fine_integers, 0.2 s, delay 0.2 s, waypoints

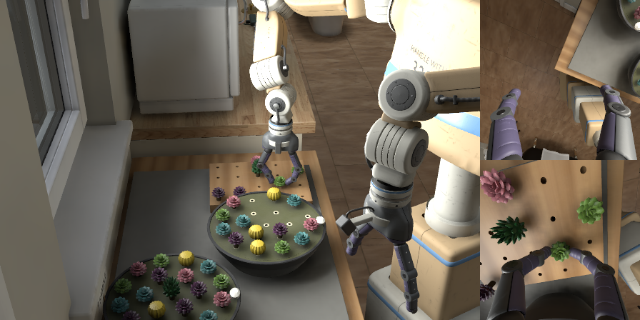R 227 -391 57, 0 0 -100, -77 64 0, 26, tips 0 -21 145, 0 22 146. L 419 232 299, 0 0 -100, 0 -100 0, 126, tips 0 75 146, 0 -74 147. Base. Camera 956 805 982, -39 -76 -53, -88 47 -2
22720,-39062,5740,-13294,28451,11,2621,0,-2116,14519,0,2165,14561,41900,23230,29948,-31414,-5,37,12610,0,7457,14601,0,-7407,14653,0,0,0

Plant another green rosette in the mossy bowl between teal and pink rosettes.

22654,-39086,7465,-13292,28453,12,1135,0,327,13449,0,-1262,12829,41904,23299,29936,-31428,-6,17,12610,0,7458,14600,0,-7410,14652,6,18,1
